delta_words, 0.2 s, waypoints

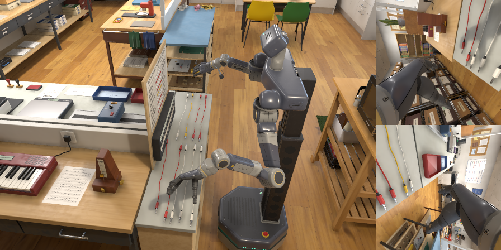R 99 1026 1956, -17 71 69, -97 0 -24, 96, tips 15 -12 123, 21 106 124, 4 106 125, -13 107 122, -28 104 102. L -29 1032 831, -31 71 -63, 90 0 -45, 96, tips 15 12 123, 21 -106 124, 4 -106 125, -13 -107 122, -28 -104 102. Base. Camera 1222, 0 61 79, 100 1 0

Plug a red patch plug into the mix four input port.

R right 0t500500500r500500500 L right 0i499500500m500508500r500504500 B500500500
